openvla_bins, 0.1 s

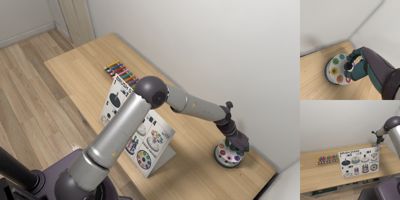R 383 213 968, -1 62 78, 92 32 -24, 37, tips 14 21 124, 24 72 125, 7 73 125, -10 41 63, -21 39 58. Base. Camera 1836, 0 -62 -79

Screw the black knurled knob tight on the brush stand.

128 129 128 129 107 102 97 128 128 128 128 128 128 128 128 128 128 128 128 128 128 128 128 128 128
